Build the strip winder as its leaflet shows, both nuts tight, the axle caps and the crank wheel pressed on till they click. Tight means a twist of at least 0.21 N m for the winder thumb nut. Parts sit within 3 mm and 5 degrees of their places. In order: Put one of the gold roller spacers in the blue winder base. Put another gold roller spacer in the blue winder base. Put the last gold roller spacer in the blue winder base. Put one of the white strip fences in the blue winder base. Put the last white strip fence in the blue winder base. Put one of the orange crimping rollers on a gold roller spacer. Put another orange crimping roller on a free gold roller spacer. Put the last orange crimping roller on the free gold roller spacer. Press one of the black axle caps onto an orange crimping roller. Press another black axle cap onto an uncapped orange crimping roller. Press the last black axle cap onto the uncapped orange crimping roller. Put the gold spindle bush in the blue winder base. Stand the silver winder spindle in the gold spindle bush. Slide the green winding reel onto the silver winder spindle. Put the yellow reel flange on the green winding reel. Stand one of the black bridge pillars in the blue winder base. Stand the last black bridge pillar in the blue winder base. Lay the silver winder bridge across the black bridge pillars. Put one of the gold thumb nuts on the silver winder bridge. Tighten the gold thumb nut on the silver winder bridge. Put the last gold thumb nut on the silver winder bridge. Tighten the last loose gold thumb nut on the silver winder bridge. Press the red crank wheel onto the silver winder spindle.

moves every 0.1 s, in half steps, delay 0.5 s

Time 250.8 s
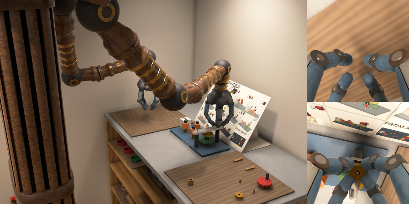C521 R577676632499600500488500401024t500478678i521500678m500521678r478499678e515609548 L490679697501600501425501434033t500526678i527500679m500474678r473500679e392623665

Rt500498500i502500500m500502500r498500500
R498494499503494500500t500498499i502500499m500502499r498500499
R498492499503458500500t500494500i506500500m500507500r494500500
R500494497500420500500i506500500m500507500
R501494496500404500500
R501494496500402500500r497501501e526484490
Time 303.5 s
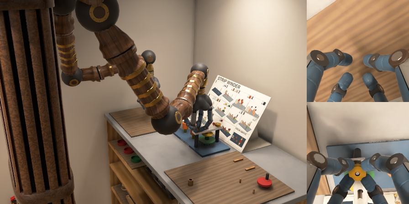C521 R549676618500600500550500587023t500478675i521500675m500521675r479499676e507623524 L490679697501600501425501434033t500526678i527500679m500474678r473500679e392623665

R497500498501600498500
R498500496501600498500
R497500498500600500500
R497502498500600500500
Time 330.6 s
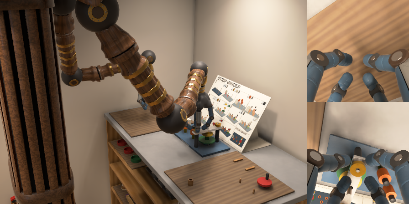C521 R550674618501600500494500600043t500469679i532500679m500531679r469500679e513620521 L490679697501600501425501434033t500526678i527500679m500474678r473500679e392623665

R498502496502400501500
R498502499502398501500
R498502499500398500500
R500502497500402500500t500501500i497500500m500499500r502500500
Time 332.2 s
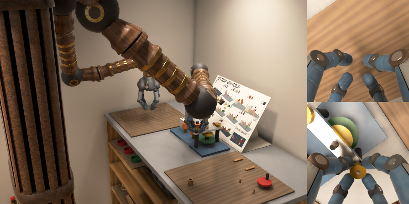C521 R549676619500600501414500449027t500477679i523500680m500523679r477500679e536603515 L490679697501600501425501434033t500526678i527500679m500474678r473500679e392623665

R498498499498600499500
R497496498498600499500
R497496498498600499500
R498496499500600500500t500515492i479502488r520498488e469518516
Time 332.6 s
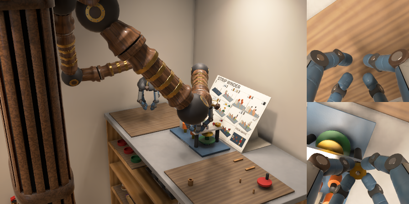C521 R550676619500600500401500512023t500479678i522499678m501522678r479501677e528610516 L490679697501600501425501434033t500526678i527500679m500474678r473500679e392623665

R497496498501600498500
R497496498500600497500
R500496497498602499500
R500498497500602500500e479508517
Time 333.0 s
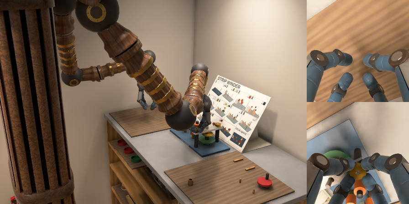C521 R550676618500600500438500578023t500479678i521499678m501521678r478500677e519617519 L490679697501600501425501434033t500526678i527500679m500474678r473500679e392623665

R500496497500600500500
R500496497500600500500i480503488m497478487r519497489
R500496497501600498500
R498496496501600498500
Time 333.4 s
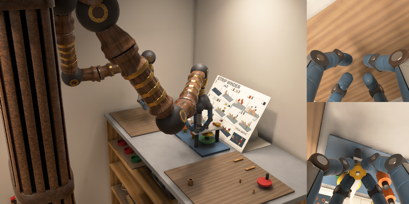C521 R550676618500600500510500600023t500479678i521500678m501522678r478500677e510621522 L490679697501600501425501434033t500526678i527500679m500474678r473500679e392623665

R500496497500584500500
R500496497500564500500
R500496497498554499500
R498496496498552499500
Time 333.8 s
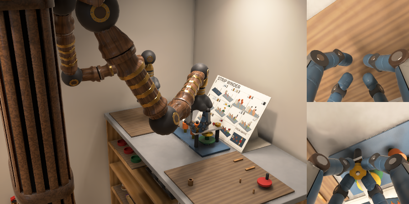C521 R549676618499600499577501564023t500479678i521500678m501521678r478500677e505624526 L490679697501600501425501434033t500526678i527500679m500474678r473500679e392623665

R498496496501550498500e499498504
R498496496501550498500
R498496496500552500500
R498496496500552500500
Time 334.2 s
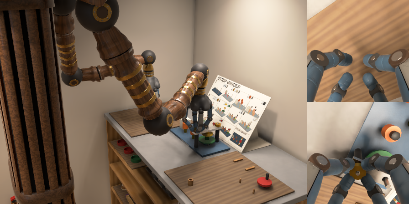C521 R549676618499600500600501506023t500479678i521500677m500521678r478499677e500625528 L490679697501600501425501434033t500526678i527500679m500474678r473500679e392623665

R498496496500552500500
R497496498500552500500
R497496498500550500500
R498496496500550500500t500511494i486502492m497483491r514498493
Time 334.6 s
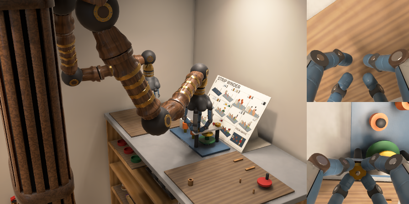C521 R549676618499600500594500467023t500479678i521500677m500521678r478499677e498625529 L490679697501600501425501434033t500526678i527500679m500474678r473500679e392623665

R498496496500552500500t500512493i485502491m497482490r514497492
R500496497500552500500t500514493i482503490m496480489r516497491
R500496497500534497500t500516491i479504488m495477487r519496489
R500496497500514497500i479506488m494477486r519495489
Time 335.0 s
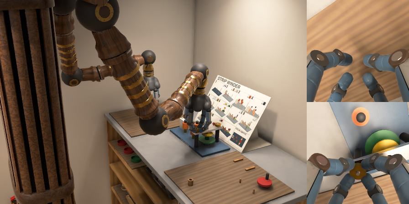C521 R549676618499600500574501433023t500479678i521500677m501521678r479500677e496626530 L490679697501600501425501434033t500526678i527500679m500474678r473500679e392623665

Ri480506488r519494489
Ri480507488m493478486
hold
hold
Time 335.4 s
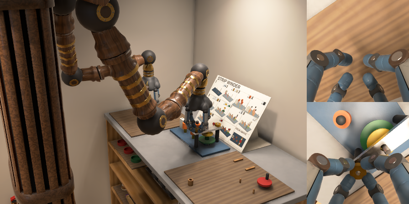C521 R549676619499600500543501410023t500479678i522498677m503521678r479502677e494626532 L490679697501600501425501434033t500526678i527500679m500474678r473500679e392623665

hold
R498494496m493477487r519493489
hold
R500494497
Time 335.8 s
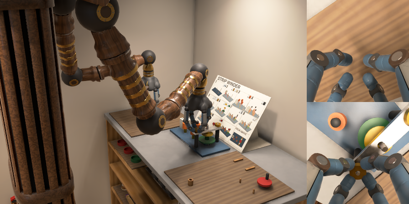C521 R549676619500600500538500407023t500479678i521498677m502521678r479501677e494626532 L490679697501600501425501434033t500526678i527500679m500474678r473500679e392623665

hold
hold
R498494496500524500500
R499494494500546500500i481506489m493478486
R501496496500552500500
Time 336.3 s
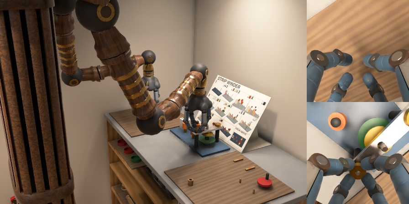C521 R549676619500600500538500407023t500479678i521499677m501521678r479500677e494627532 L490679697501600501425501434033t500526678i527500679m500474678r473500679e392623665

R500496497500554500500
R500494497500554500500
R500496497500550500500e502498504
R500496497501532498500i480507489r519492489
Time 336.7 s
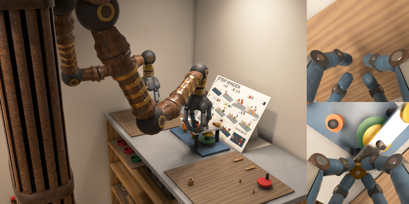C521 R549676619500600500527500404023t500479678i521499677m501521678r479500677e494627532 L490679697501600501425501434033t500526678i527500679m500474678r473500679e392623665

hold
R498496496500504500500t500517490i481509489m491477486r520489488
hold
Rt500513493i486507492m493482490r516496492
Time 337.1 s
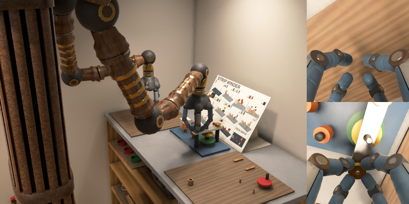C521 R549676619499600500489500401023t500479678i521499677m502521678r478501677e492627534 L490679697501600501425501434033t500526678i527500679m500474678r473500679e392623665

R498494496t500504498i495503498m497494497r506497498
Rt500499500i501500500m500501500r499500500
R498494496t500499500i501500500m500501500
Rt500499499i502500499m500502499r499499499
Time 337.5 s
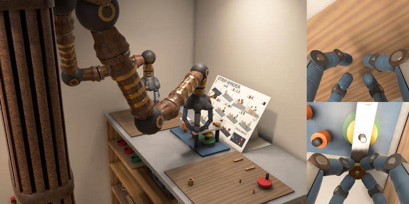C521 R549676619500600500480500402023t500478678i521498677m502521678r477502678e492627533 L490679697501600501425501434033t500526678i527500679m500474678r473500679e392623665

Rt500499499i502500499m500502499r498499499
R498496499t500495499i506501500m499506500r494499500
R498486499t500493500i507501501m499507501r493499501
R500476497500494500500i506502501r496499501
R500482497500458500500t500498501i503501501m499503501r498499501
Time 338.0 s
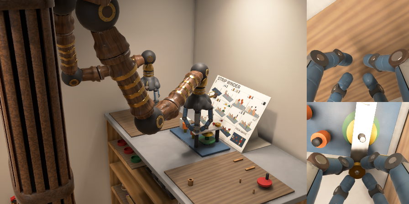C521 R549676619500600500480500402027t500476679i522498678m502523678r476503678e492627533 L490679697501600501425501434033t500526678i527500679m500474678r473500679e392623665

R500492497500420500500i502501501
R500498497500404500500
R500498497500402500500m499501500
R498498496502402501500e524494489
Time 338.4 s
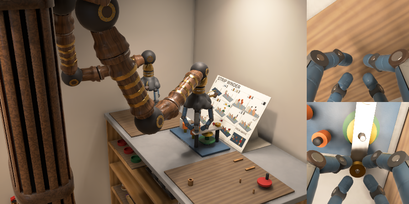C521 R549674619500600500479500402037t500471678i528498678m501528678r471501678e492627534 L490679697501600501425501434033t500526678i527500679m500474678r473500679e392623665

R498498496502402501500
R501500496500402500500
R500500497500400500500
R500496497500412500500
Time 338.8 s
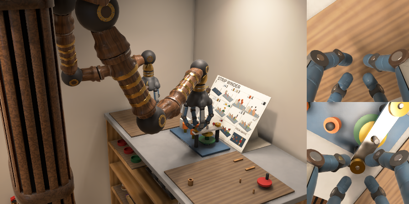C521 R549672619500600500529500404042t500469679i531500679m501530679r469500679e494626533 L490679697501600501425501434033t500526678i527500679m500474678r473500679e392623665

R501484496500446500500
R506476487500472500500t500496500i504500500m500504500r496500500
R522472466502474501500t500490500i509500500m500509500r491500500
R538474446500468503500t500486500i514500500m500514500r486500500
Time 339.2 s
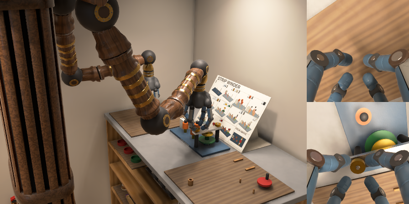C521 R549672618500600500587500450043t500469679i531500679m500531679r469500679e498625530 L490679697501600501425501434033t500526678i527500679m500474678r473500679e392623665

R549484429499466502500t500488500i512500500m500512500r488500500e522498466
R555494421500466500500i508500500e518500461
R558504418500466500500e514500460
R556508420498464499500
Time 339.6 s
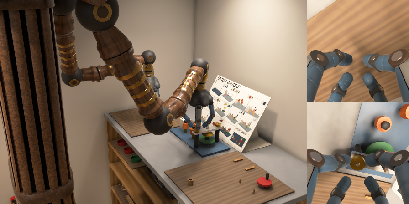C521 R550670617500600500600500494044t500468679i532500679m500532679r468500679e501625528 L490679697501600501425501434033t500526678i527500679m500474678r473500679e392623665

R555510421498464499500
R555510421500464500500
R558510418500466500500
R556510417498466499500
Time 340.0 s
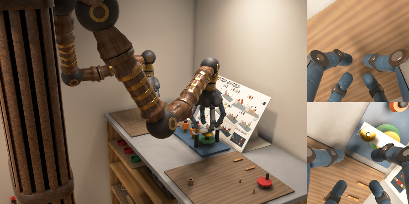C521 R560666603499600500598500520072t500454679i545500679m500545679r455500679e503625520 L490679697501600501425501434033t500526678i527500679m500474678r473500679e392623665

R556510417498464499500
R556510417498464499500
R556510417500464500500e526486462
R556510420500464500500e530484460
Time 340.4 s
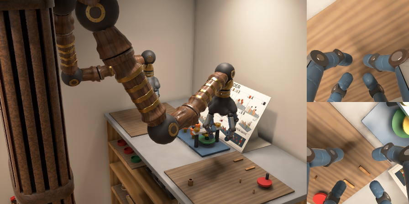C521 R573669586500600500589500546074t500453679i547500679m500546679r454500679e504626512 L490679697501600501425501434033t500526678i527500679m500474678r473500679e392623665

R558510418498466499500
R556512420498466499500
R554514423500464500500
R551516430500464500500
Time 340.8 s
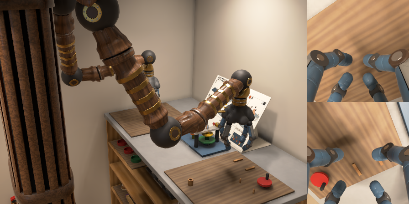C521 R586671568500600500573500569074t500453679i547500679m500546679r454500679e507625504 L490679697501600501425501434033t500526678i527500679m500474678r473500679e392623665

R538520443500464497500
R525522459500466497500
R513522477501472498500
R505516491500480500500
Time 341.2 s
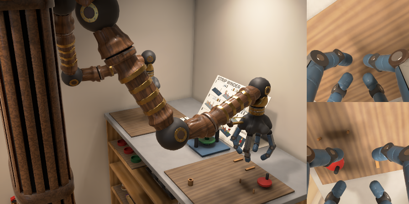C521 R599674551500600500551501586074t500453679i547500679m500546679r454500679e512622496 L490679697501600501425501434033t500526678i527500679m500474678r473500679e392623665

R500508497498490499500
hold
hold
hold
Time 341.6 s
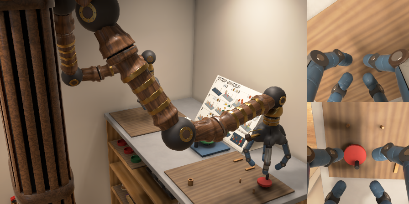C521 R608679538500600500526500597074t500453679i547500679m500546679r454500679e516619490 L490679697501600501425501434033t500526678i527500679m500474678r473500679e392623665

hold
hold
R497500500
hold
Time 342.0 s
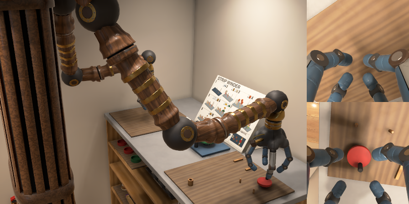C521 R609681537500600499516501599074t500453679i547500679m500546679r454500679e516618489 L490679697501600501425501434033t500526678i527500679m500474678r473500679e392623665

hold
R497506500
R497516500
R497528500
R497536500
R497542500
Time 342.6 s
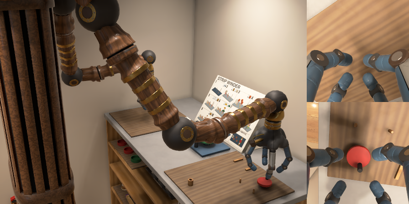C521 R609681537500600499516501599074t500453679i547500679m500546679r454500679e516619489 L490679697501600501425501434033t500526678i527500679m500474678r473500679e392623665

R497540500
R497532498e503498500
R497524498t500503500i497500500m500498500r503500500
R498516499t500509500i492500500m500492500r509500500
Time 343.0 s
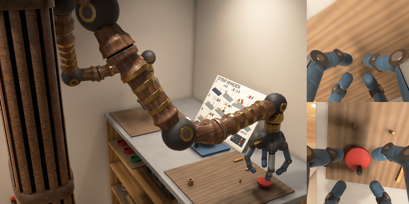C521 R609685538500600499516501599074t500453679i547500679m500546679r454500679e516619490 L490679697501600501425501434033t500526678i527500679m500474678r473500679e392623665

R497508500t500503499i497500499m500497499r504500499
R498502499t500511496i484500494m500484494r516500494
R498500499t500504500i497500500m500497500r503500500
Rt500502502i499500502r502500502
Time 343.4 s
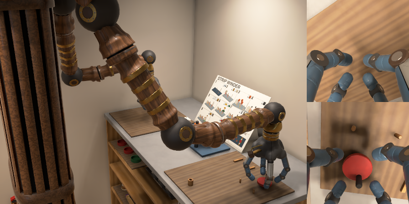C521 R609694538500600499517501599074t500453679i547500679m500546679r454500679e515619491 L490679697501600501425501434033t500526678i527500679m500474678r473500679e392623665

Rt500501500i496500499m500497500r504500499
Rt500512494i481500491m500481492r520500491
R498496499t500520489i470500484m500471484r530500483
R497486500t500516492i474500488m500475488r526500487
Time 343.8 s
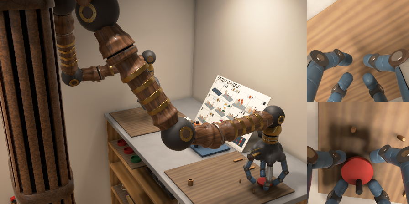C521 R609697538500600499516501599060t500460678i539500677m500539677r462500677e515619491 L490679697501600501425501434033t500526678i527500679m500474678r473500679e392623665

R496474502500502500500i475500488m500476488
R491466511500514500500t500517492i473501487m500475488r527500487
R486460524500528500500m500474487r527500486
R476460542500536500500i473501486
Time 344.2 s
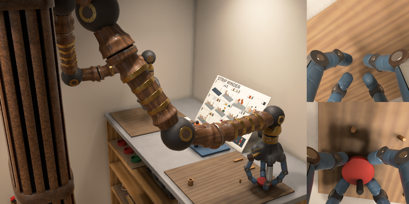C521 R609697538500600499517501599053t500464678i536500677m500536677r465500678e515620491 L490679697501600501425501434033t500526678i527500679m500474678r473500679e392623665

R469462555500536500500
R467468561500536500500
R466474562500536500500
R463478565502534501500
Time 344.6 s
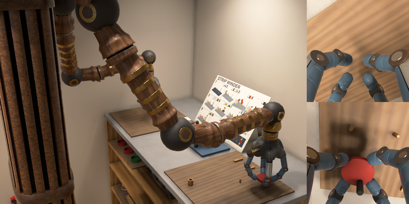C521 R608692539500600499521501598051t500465677i536499677m500535676r465500677e515620491 L490679697501600501425501434033t500526678i527500679m500474678r473500679e392623665

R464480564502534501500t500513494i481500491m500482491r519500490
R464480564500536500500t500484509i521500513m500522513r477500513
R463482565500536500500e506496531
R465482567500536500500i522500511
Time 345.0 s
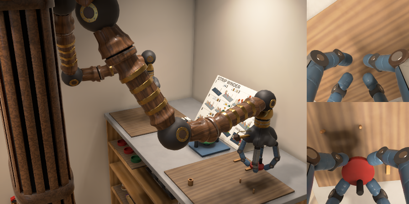C521 R602684550501600499547500588051t500465677i536500677m500535676r465500677e512622496 L490679697501600501425501434033t500526678i527500679m500474678r473500679e392623665

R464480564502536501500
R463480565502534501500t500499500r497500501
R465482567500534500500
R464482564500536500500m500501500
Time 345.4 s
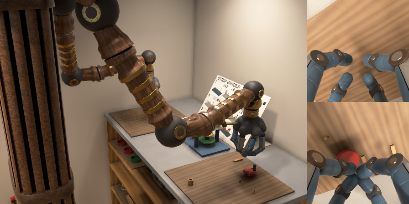C521 R594680564500600499569500572016t500480671i514500668m500515668r487500668e511623503 L490679697501600501425501434033t500526678i527500679m500474678r473500679e392623665

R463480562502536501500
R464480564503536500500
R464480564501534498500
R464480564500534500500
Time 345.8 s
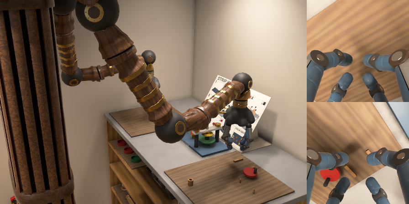C521 R586676579500600499586500551051t500464679i535500679m500535679r465500678e510623510 L490679697501600501425501434033t500526678i527500679m500474678r473500679e392623665

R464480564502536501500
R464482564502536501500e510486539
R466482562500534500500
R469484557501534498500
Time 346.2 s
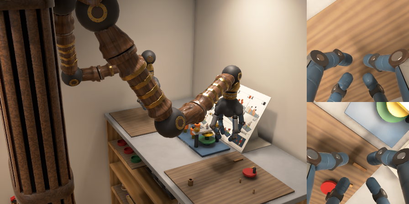C521 R579672594500600500597500525052t500464679i535500679m500536679r465500679e510622518 L490679697501600501425501434033t500526678i527500679m500474678r473500679e392623665

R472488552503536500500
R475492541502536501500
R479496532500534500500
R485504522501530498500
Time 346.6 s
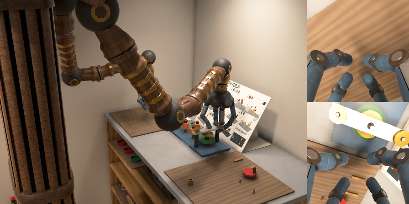C521 R571668609499600499600501497052t500464679i535500679m500536679r465500679e511620527 L490679697501600501425501434033t500526678i527500679m500474678r473500679e392623665

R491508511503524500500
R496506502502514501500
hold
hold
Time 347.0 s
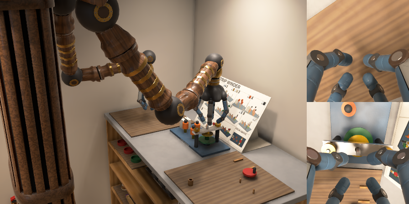C521 R565665621499600499595501470052t500464679i535500679m500536679r465500679e511617535 L490679697501600501425501434033t500526678i527500679m500474678r473500679e392623665

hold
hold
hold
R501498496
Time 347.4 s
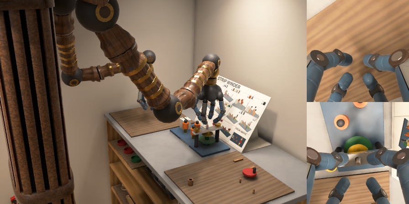C521 R562667625499600500588501453052t500464679i535500679m500536679r465500679e509617538 L490679697501600501425501434033t500526678i527500679m500474678r473500679e392623665

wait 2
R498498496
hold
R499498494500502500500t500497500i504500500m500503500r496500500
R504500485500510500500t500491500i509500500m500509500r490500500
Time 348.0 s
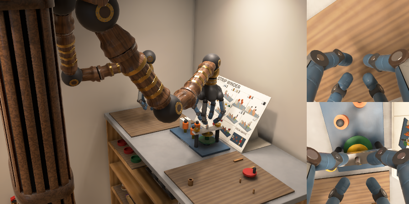C521 R563667625499600500588501453052t500464679i535500679m500536679r465500679e509617538 L490679697501600501425501434033t500526678i527500679m500474678r473500679e392623665

R511502473500518500500t500490500i511500500m500511500r489500500
R522504451501520498500m500508500
R532506431501522498500
R539510413500522500500
R545510405500522500500e500512459
R546512401498522499500
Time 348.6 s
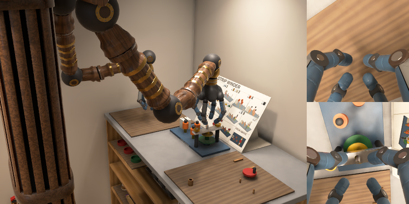C521 R563667624499600500587501450059t500461679i539500679m500539679r461500679e509618537 L490679697501600501425501434033t500526678i527500679m500474678r473500679e392623665

R546512401497522500500
R546512401499522502500
R547512402500522500500
R547512402498522499500
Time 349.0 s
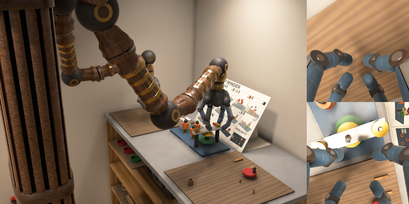C521 R570668610499600501578501437073t500454679i547500679m500546679r454500679e506621531 L490679697501600501425501434033t500526678i527500679m500474678r473500679e392623665

R547512402498520499500
R546514404498520499500
R542518408498522499500
R534522425500522500500
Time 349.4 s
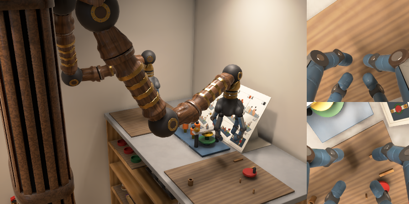C521 R581671589499600501566501425073t500454679i547500679m500546679r453500679e505624522 L490679697501600501425501434033t500526678i527500679m500474678r473500679e392623665

R525526443500522500500e509498482
R516524467498518499500
R505518484498514499500
R499510494498508499500
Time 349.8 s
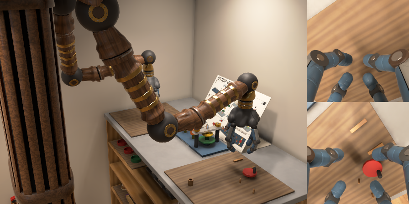C521 R591674568499600501553501415073t500454679i547500679m500546679r453500679e504626515 L490679697501600501425501434033t500526678i527500679m500474678r473500679e392623665

R498502499
hold
hold
R498506499
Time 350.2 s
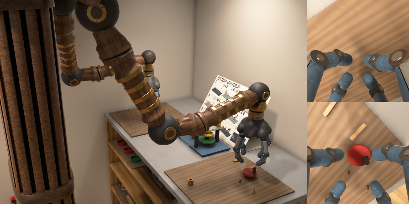C521 R597679556499600501540501408073t500454679i547500679m500547679r453500679e505626512 L490679697501600501425501434033t500526678i527500679m500474678r473500679e392623665

R497516500
R497530500
R497538500
R498542499
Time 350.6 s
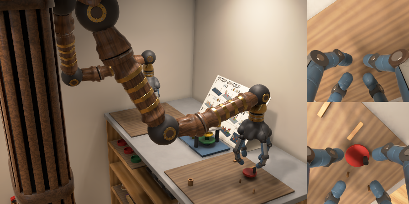C521 R598681555499600500535500406073t500454679i547500679m500547679r453500679e504626512 L490679697501600501425501434033t500526678i527500679m500474678r473500679e392623665

R498540499
R497534498
R500524497501500498500t500502500i498500500m500497500r502500500
R500516497t500508500i492500500m500492500r508500500
